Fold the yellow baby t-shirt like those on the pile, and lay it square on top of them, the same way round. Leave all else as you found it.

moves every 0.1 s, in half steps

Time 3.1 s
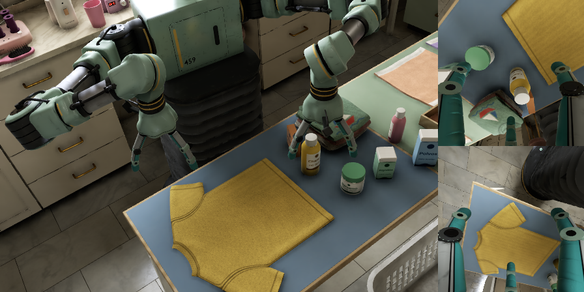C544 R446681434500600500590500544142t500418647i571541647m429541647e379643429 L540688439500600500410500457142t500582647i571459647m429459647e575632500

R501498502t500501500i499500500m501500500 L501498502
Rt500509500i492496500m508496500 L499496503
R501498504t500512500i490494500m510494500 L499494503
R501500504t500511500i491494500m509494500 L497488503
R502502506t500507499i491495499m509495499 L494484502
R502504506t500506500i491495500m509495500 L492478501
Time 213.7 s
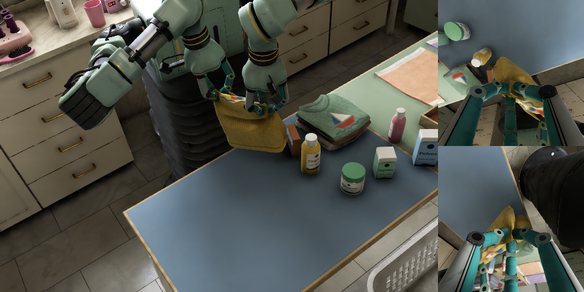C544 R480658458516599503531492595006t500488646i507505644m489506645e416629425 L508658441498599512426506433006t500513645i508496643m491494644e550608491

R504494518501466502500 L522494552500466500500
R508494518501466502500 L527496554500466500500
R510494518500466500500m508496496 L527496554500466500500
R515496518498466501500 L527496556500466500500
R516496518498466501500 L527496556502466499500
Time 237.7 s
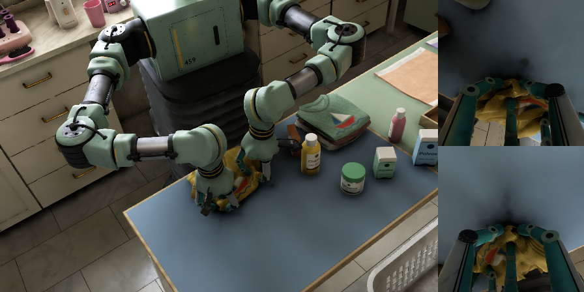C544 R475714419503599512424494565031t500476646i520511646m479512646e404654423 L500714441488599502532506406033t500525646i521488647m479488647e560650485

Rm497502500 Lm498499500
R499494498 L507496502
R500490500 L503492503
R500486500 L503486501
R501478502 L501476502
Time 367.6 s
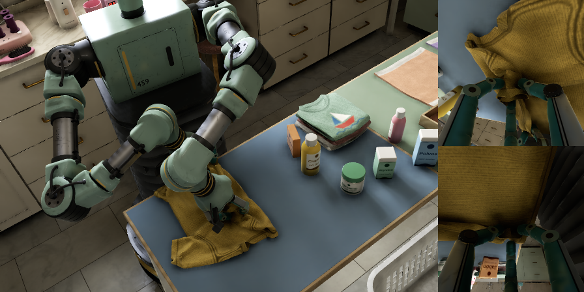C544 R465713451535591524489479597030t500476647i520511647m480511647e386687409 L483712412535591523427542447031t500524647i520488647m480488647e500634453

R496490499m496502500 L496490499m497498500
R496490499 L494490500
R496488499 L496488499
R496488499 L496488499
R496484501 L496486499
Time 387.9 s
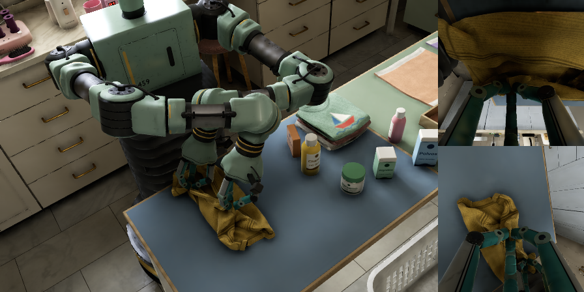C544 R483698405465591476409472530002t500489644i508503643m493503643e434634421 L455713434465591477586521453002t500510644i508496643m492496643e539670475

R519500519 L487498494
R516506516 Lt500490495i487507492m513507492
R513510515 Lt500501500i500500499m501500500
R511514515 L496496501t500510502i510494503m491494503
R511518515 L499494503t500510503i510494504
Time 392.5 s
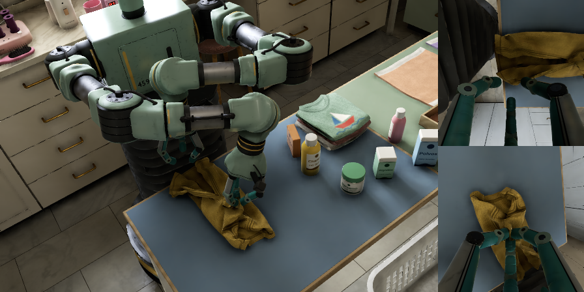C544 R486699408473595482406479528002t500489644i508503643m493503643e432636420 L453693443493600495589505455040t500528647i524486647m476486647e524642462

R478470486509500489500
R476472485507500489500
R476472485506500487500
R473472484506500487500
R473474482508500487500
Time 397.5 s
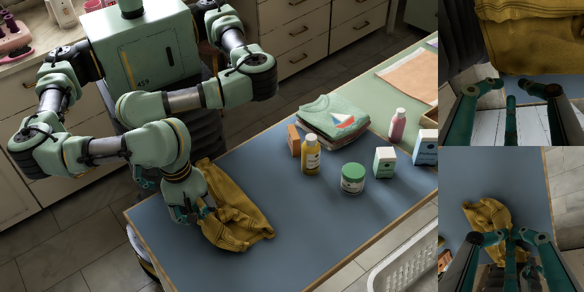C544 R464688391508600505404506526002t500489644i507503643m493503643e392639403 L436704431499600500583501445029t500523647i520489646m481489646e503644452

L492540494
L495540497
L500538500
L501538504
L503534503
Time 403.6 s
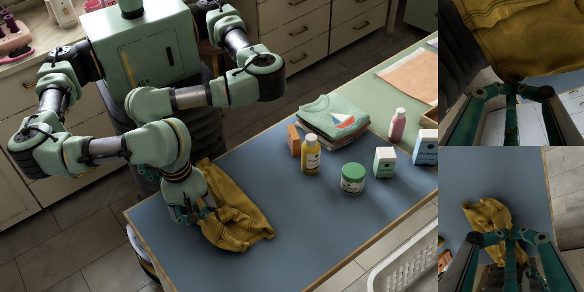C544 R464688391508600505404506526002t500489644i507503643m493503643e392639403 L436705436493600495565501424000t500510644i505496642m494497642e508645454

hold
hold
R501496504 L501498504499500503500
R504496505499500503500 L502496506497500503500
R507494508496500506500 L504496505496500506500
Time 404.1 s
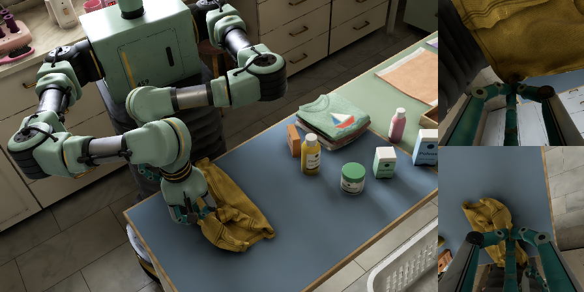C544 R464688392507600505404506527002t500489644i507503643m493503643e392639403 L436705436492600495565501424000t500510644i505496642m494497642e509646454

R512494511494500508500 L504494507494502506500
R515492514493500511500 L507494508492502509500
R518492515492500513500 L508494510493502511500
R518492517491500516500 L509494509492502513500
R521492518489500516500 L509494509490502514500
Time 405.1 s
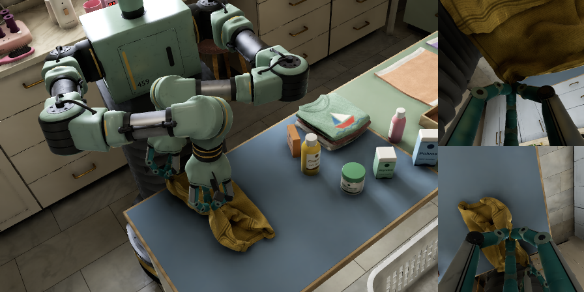C544 R472687397486599491404489527002t500489644i507503643m493503643e409630409 L440704439474595482562502422000t500510644i505496642m494497642e522652460

R524502521487500519500 L512500511487504517500
R524504521485500520500 L512500511487504517500
R524506521485500520500 L512502511489502516500t500484491
R524508521487500519500 L512502511489502516500
R523510520487500519500e564506533 L510502511489502516500
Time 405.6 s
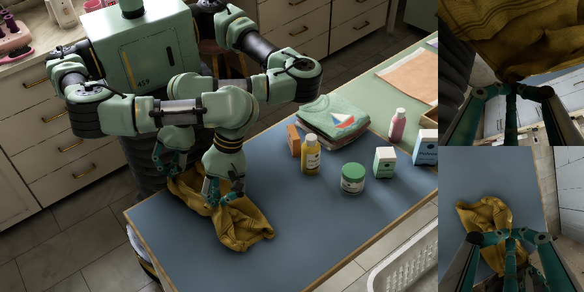C544 R477688400473595482407479528002t500489644i507503643m493503643e421628415 L442704440463590475560503420000t500509644i505496642m494497642e531659466

R521510518487500519500 L510502511487504517500i483511487m518510487
R518512517487500519500 L509504509487504517500
R518514517487500519500 L509506509487504517500
R518514515487500519500 L509506509489502516500
R516516516487498517500 L509504509488502515500
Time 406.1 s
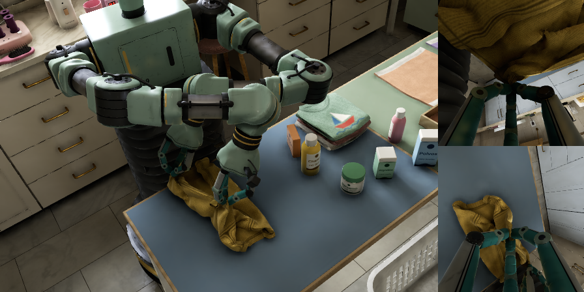C544 R481691403461588474410469531002t500489644i507503643m493503643e433628422 L444705442453582469558503419000t500509644i505496642m494497642e538667474

R515518514488500515500 L509504508491502511500
R513522515 L507506508494502508500
R511524513 L504508507
R508526510 L504510507
R506526506 L504510505
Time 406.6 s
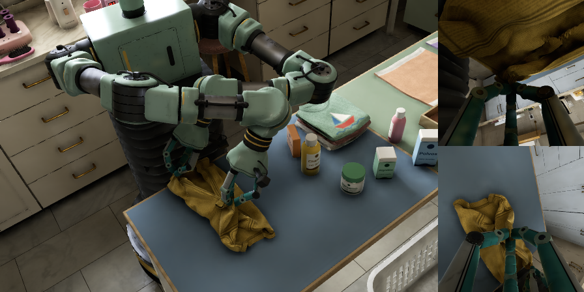C544 R483696406456585471412465532002t500489644i508503643m493503643e440632427 L446707443448579466557503418000t500509644i505496642m494497642e542672479

R504526505 L504510505
R501524504 L504510505
R499526504 L504510505
R496524501 L504510505
R496524499 L501508504
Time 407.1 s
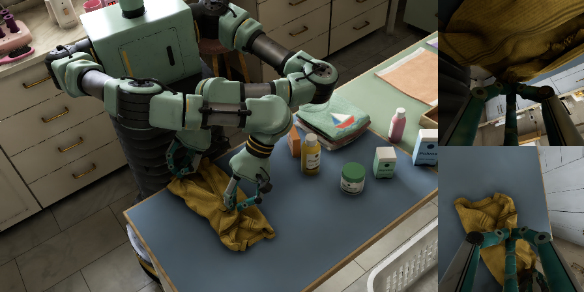C544 R484701406456585471412465532002t500489644i508503643m493503643e441636427 L447709444448579466557503418000t500509644i505496642m494497642e543674481

R493522498 L501508504
R491522499 L499508503
R491520499 L499508503
R491516499 L499506503
R491514499 L499506503
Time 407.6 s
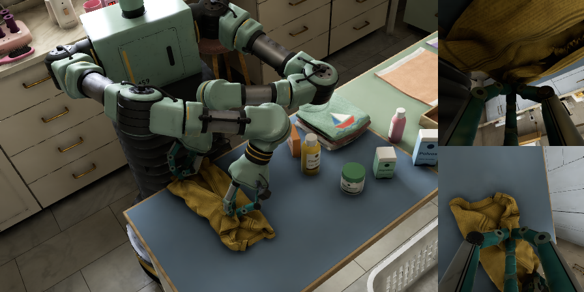C544 R483706405456585471412465532002t500489644i508503643m493503643e440639426 L447711444448579466557503418000t500509644i505496642m494497642e544675482

R493510498 L499504503
R493508498 L499502503
hold
hold
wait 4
R494496500 L496498499
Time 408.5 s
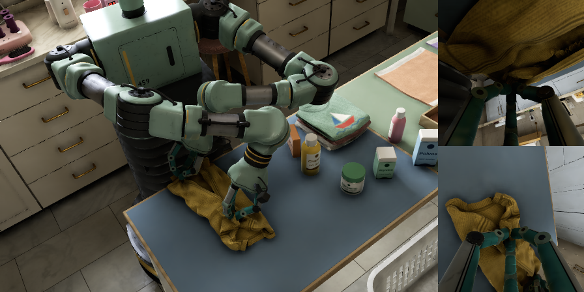C544 R483708405456585471412466532002t500489644i508503643m493503643e440640425 L448712444448579466557503418000t500509644i505496642m494497642e544676483

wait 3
L496498501
hold
hold
R496496501
R496492501
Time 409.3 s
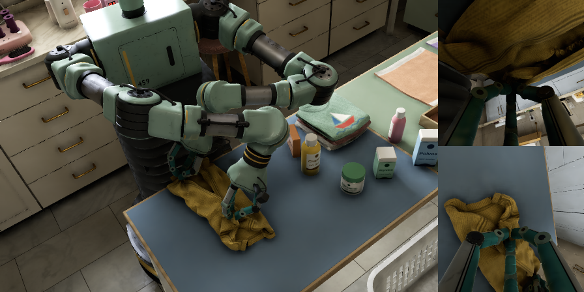C544 R482707405456585471412466532002t500489644i508503643m493503643e440640425 L447712444448579466557503418000t500509644i505496642m494497642e543676483

R496486501
R496482499
R494478500 L499498503
R493476498
R491472497
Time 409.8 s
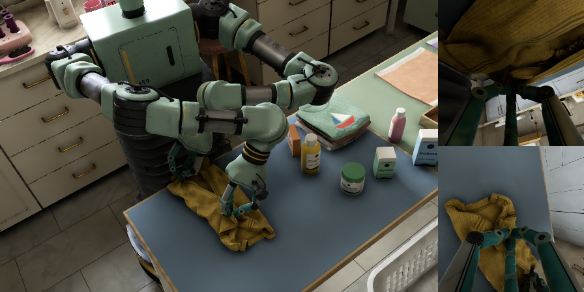C544 R482704404456585471412465532002t500489644i508503643m493503643e439637425 L447712444448579466557503418000t500509644i505496642m494497642e544676483

R490472495 L499498503
R487472494
R485474492
R482474491 L499500503
R479474488
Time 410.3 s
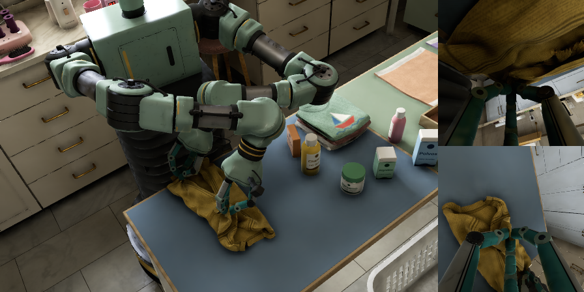C544 R480699403456585470412466532002t500489644i508503643m493503643e437633424 L448712444448579466557503418000t500509644i505496642m494497642e544676483

R477476487 L501500502
R476476485
R473478484
R476482485 L499498503
R482490489
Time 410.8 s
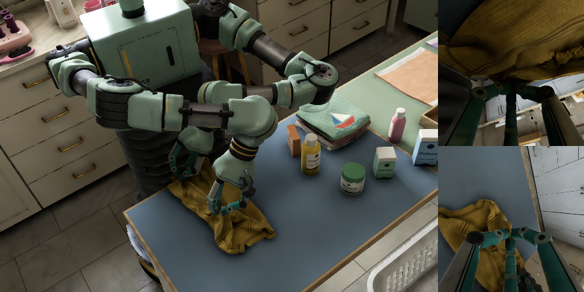C544 R475695399456585471412466532002t500489644i508503643m493503643e432630421 L448712444448579466557503418000t500509644i505496642m494497642e544676483

R488498496 L499498503
R496508499e503518497 L499498503
R499518503e508526497
R501526504e508532497 L499498503
R502530506 L501498502
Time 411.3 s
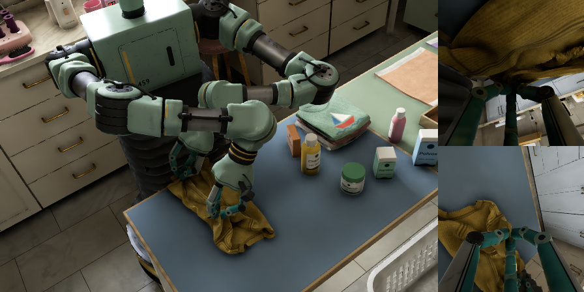C544 R475698399456585471412465532002t500489644i508503643m493503643e432632420 L448712445448579466557503418000t500509644i505496642m494497642e544676484

R504530505
R504530507
R506526506 L499500504
R507524508
R507522508
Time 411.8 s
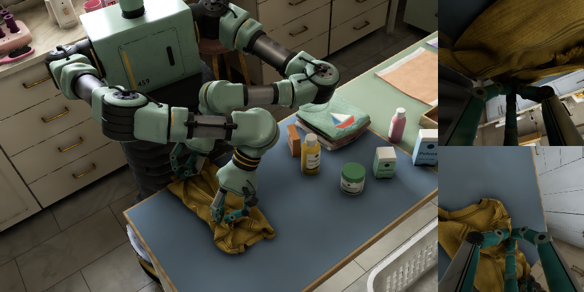C544 R477704400456585471412465532002t500489644i508503643m493503643e434637421 L449713445448579466557503418000t500509644i505496642m494497642e545676484

R509520508
R509516508
R507514508 L499498503
R504510507
R502506506
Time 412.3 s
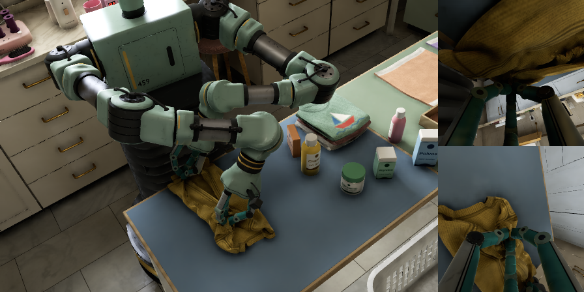C544 R479708401456585471412465532002t500489644i508503643m493503643e436640422 L449713445448579466557503418000t500509644i505496642m494497642e545677485

R501504504
R499504503 L496500501m518510487
R499502503t500510494i486494491m513494491 L499500503t500490494i489507492m512507492
R499500504t500499500i499501500m500501500 Lt500501499i501500500m500499500
R502496506t500491502i509507503m490507503 L501496504t500510502i512494504m489493504
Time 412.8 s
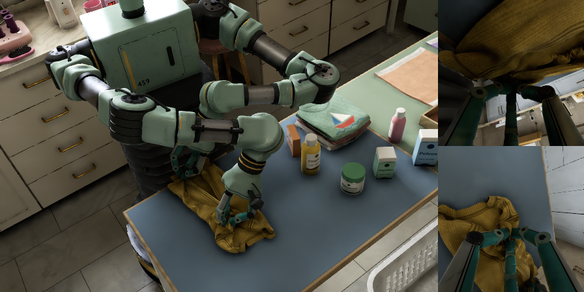C544 R479709402456585471412466532004t500488644i508503644m492504643e436641422 L449713445448579466557503418001t500511644i506495643m494497643e545677485

R502494506t500491503i510508504m489507504 L501496504
R502494506t500489502i513508503m487508503 L504494505t500512503i514493504m486492504
R501492504t500495501i506504501m494504501 L504494505t500505501i506497502m493496502
R501492504t500495500i506503500m495504500 L503492503t500506500i506497500m494496500
R501490504i503502500m497502500 L501490504
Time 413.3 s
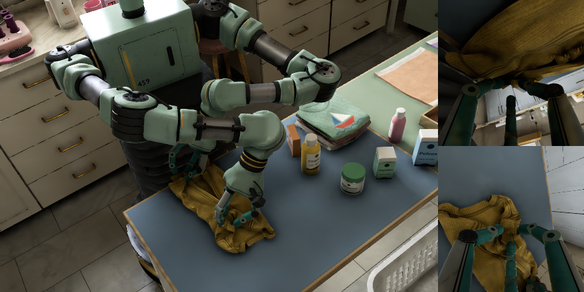C544 R480708402456585471412465532033t500476647i521512647m479512646e437640423 L450712446448579466557503418032t500524646i520488646m479488647e546676486

R501490504 L501490504i503498500
R501490504 L501490504
hold
R499494503
L498496501
hold
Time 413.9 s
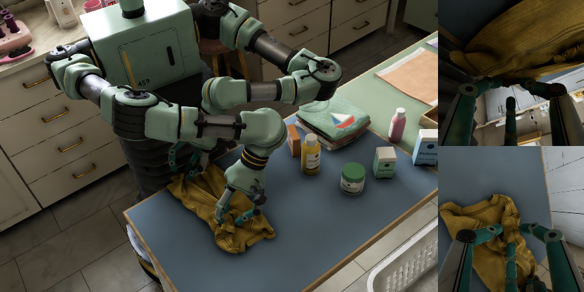C544 R481707403456585471412465532036t500474647i522513647m478513647e438639424 L451711446448579466557503418036t500526646i522487647m478487646e547675486

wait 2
R499496503 L499494503
R499492504 L499488504
R501488504 L503480508
R504486505 L505474509
R504482507 L508468510
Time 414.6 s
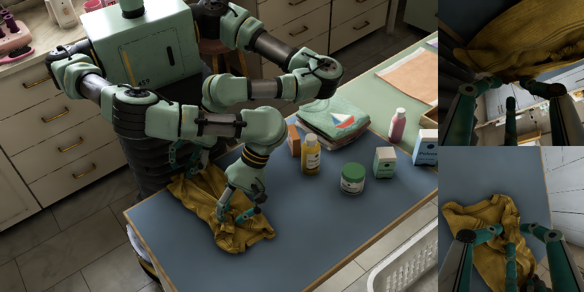C544 R481706403456585471412466532036t500474647i522513647m478513647e438639424 L451709447448579466557503418036t500526646i522487647m478487646e547674486

R507480508 L510462511
R507476508 L515458512
R506474506 L519456513
R504472505502502499500 L525456513501500497500
R502470506501506497500 L531454511503500495500
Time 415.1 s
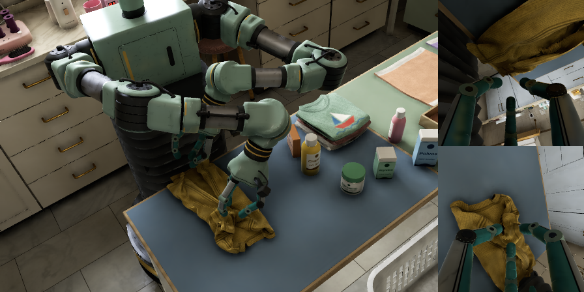C544 R483702404456585471412466532036t500474647i522513647m478513647e440636426 L455701449449579466557503418036t500526646i522487647m478487646e550668488

R501470504502510493500 L538454506504500492500
R501470502503514489500 L545454502507500489500
R498472501504516486500 L550456498508500487500
R495472497503518484500 L555456494509502484500
R491472497503518484500 L558460489509502484500
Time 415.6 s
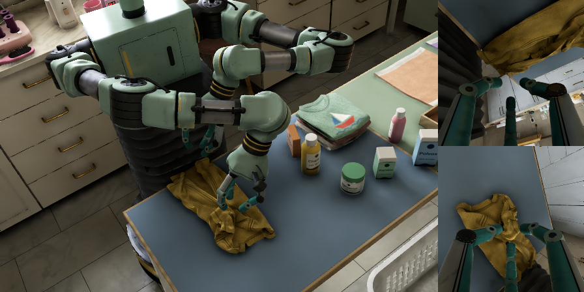C544 R484696405460588476413471539036t500474647i522513647m478513647e438633425 L465692450454584470558502418036t500526646i522487647m478487646e555658492

R489470493503518484500 L559462487509502484500
R486470490504518486500 L559466487510502486500
R483470487504518486500 L558472485509500484500
R480472484504518486500 L558478483509500484500
R479472482503518484500 L555486482509500484500
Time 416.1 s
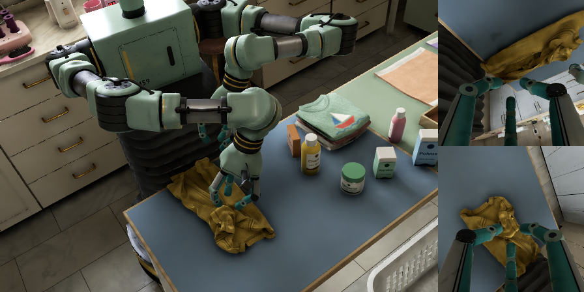C544 R482691403466593483416478550036t500474647i522513647m478513647e432630421 L477687447463590476557502418036t500526646i522487647m478487646e557648496

R478474480503518484500 L554490480509502484500
R476474479503518484500 L556494479509502484500
R476478479504518486500 L558496478508500485500
R476480479504518486500 L559496476508500485500
R478484478504518486500 L561498473509500484500
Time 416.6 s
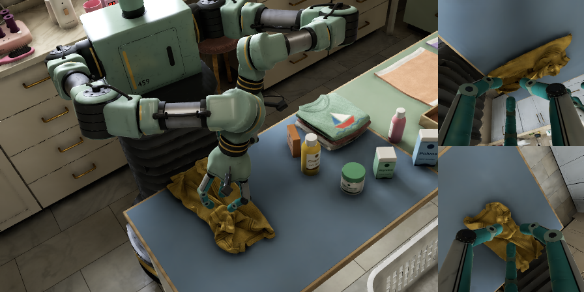C544 R478687398474596489421486559036t500474647i522513647m478513647e423629416 L490686443472594482557501418036t500526646i522487647m478487646e558643498

R478488478504518486500e470516479 L559496470509502484500
R480492477504518486500 L558496466509502484500
R480496477504518486500 L556496465509500484500
R480498479503518484500 L552496461508500485500
R480498479501520485500 L550496460508500485500
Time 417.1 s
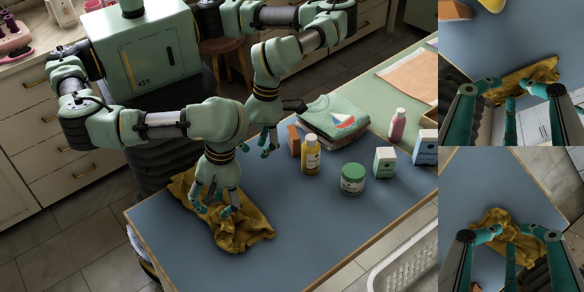C544 R475686394483598494428491569036t500474647i522513647m478513647e416632411 L502686436482598489556501417036t500526646i522487647m478487646e556637496

R482500479501518485500 L542498456508500485500
R482500479504518486500 L537498454509500484500
R484504476504518486500 L530500452509500484500
R484504476504518486500 L525502449509502484500
R483506474503518484500 L521506449508502485500
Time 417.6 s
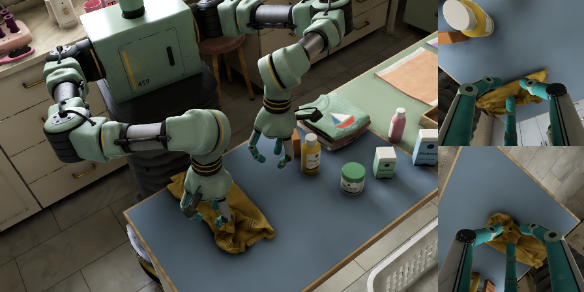C544 R473686389492600498437497577036t500474647i522513647m478513647e409635408 L511686427492600495556501417036t500526646i522487647m478487646e551633490

R484506476504518486500 L518512447508502485500
R484508476503514489500 L519516449506500487500
R486508477501510491500 L517518450
R487510479 L517520456503500495500
R490510482 L514520460
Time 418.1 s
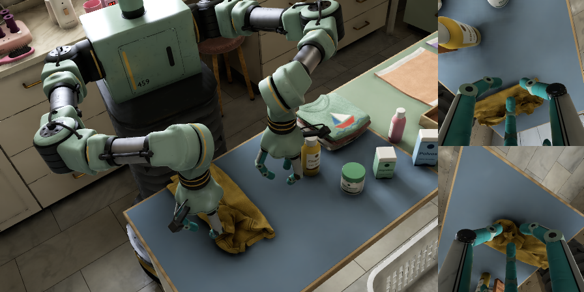C544 R470688384500600500444500583036t500474647i522513647m478513647e403639405 L515690416499600500555501417036t500526646i522487647m478487646e544632481

R490508484 L512518466
R494508487 L509514470
R494506489 L507510477
R496504493 L503506484
L501502491
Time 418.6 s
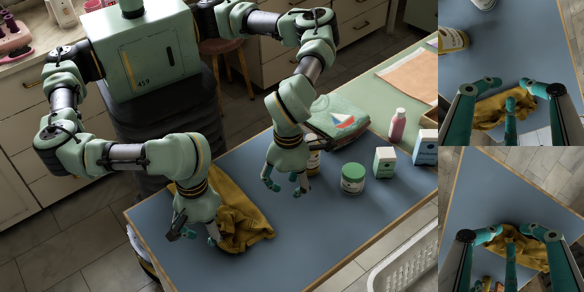C544 R469690381500600500444500583036t500474647i522513647m478513647e403640405 L517693410500600501555501417036t500526646i522487647m478487646e541633477

L499500498
hold
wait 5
R499498504
hold
hold
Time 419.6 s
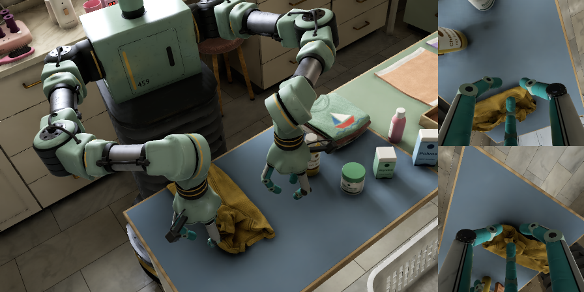C544 R469691381500600500444500583036t500474647i522513647m478513647e403641405 L517693409500600500555500417036t500526646i522487647m478487646e540634476

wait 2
R497498505501500497500t500498500i502501500m498501500 L496496508t500501500i501500500m499500500
R495498510501498496500 L494496513500498500500
R493498517502496493500t500498500 L489494523498498501500
R491498524503494491500 L485494530499496503500
R491500530504492486500 L479492539499496503500
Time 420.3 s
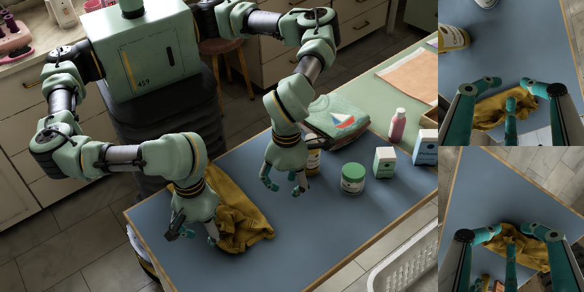C544 R469691382503600501443501582040t500472647i524514647m476514647e400642404 L516693412499600500556500417037t500527646i523487647m477487646e542634478

R488500534503490484500 L474494542499494503500
R487502538504488482500 L468494549499494503500
R488504540506486481500 L465494552497494505500
R491504541506486479500 L463494553497494505500
R492506539506486479500 L463496553497494505500
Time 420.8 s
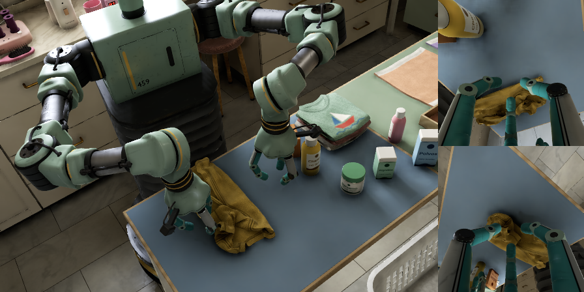C544 R467692390515599505437506577040t500472647i524514647m476514647e391648402 L510692421497600498559500419037t500527646i523487647m477487646e547634483

R491508537505486477500 L463496553499492504500
R493510536506486479500 L461498553499492504500
R494510534505486477500e468554500 L460498551499492504500
R498510532506486479500 L460498549499494504500
R499512530508486478500 L460496549499494504500
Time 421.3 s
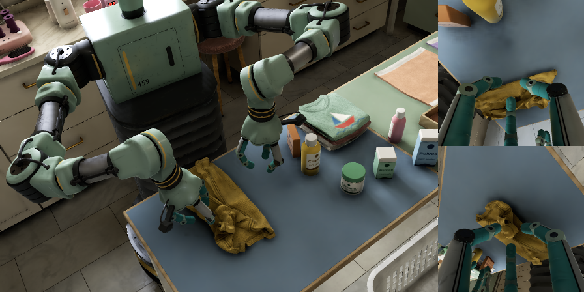C544 R466694397529595510431513571040t500472647i524514647m476514647e383657402 L502692431494600497563501423037t500527646i523487647m477487646e550636487

R501512527508486478500 L459496547497494505500
R501514523507484477500 L459498547497492505500
R503514522505484477500 L458502546497492505500
R506514517505486477500 L456504544499492504500
R507514515506486479500 L455506542499494504500
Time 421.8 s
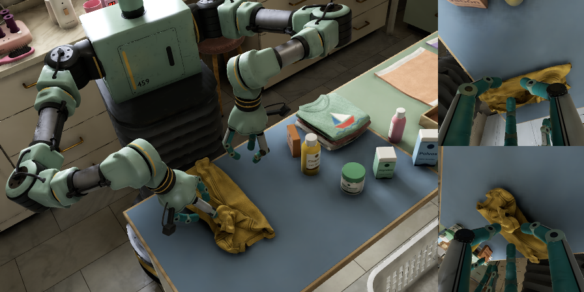C544 R467697401542589518426521564040t500472647i524514647m476514647e377666403 L494692440492599495567502426037t500527646i523487647m477487646e552638489

R510516511504488482500 L453508541499494504500
R512516511505490484500 L453510541497494505500
R514518510503494489500 L450514540497494505500
R514520510 L450514540497494505500
R516522509 L447516537499494504500
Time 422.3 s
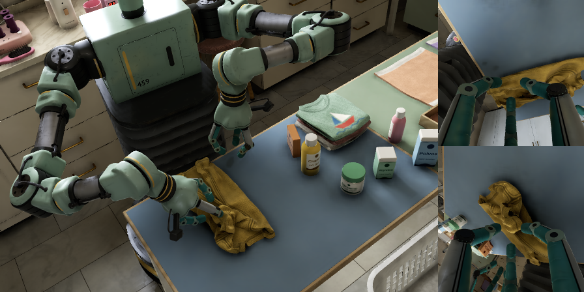C544 R470700403549584524425527560040t500472647i524514647m476514647e376673404 L484695447489599493570503429037t500527646i523487647m477487646e551642487

R516522509 L449518536499492504500
R516522511 L449518532499494504500
R516522511 L451518531497494505500
R514520510 L458516527
R513518508 L461514523499494503500
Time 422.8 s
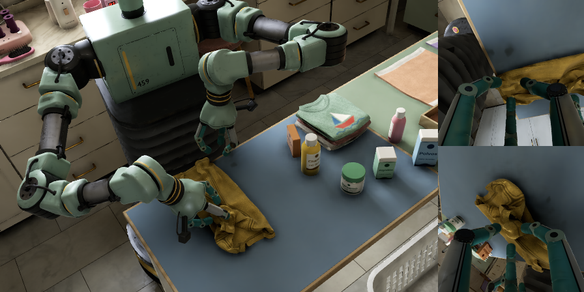C544 R473705405549584524425527560040t500472647i524514647m476514647e379676405 L474699453486599491573504432037t500527646i523487647m477487646e548647482

R510514505 L472510518
R508510506 L479506513
L488502508
L493500504
hold
